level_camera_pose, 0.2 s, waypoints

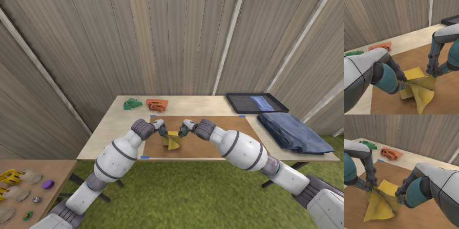R 63 617 488, -34 94 5, 0 -6 100, 0, tips 20 48 154, 34 58 153, 6 62 155. L -46 618 489, 34 94 5, 0 5 -100, 0, tips 18 -48 153, 30 -63 155, 6 -64 154. Base. Head 0 42. Camera 1550, 0 67 74, 100 0 0
R516654372466594505500494600000t500500500i500500500m500500500 L488655372534594505500505400000t500500500i500500500m500500500 B500500500 E500500

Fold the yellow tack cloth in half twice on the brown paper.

Rt504527489i494487494m501491495 Lt506473490i499519492m501507496
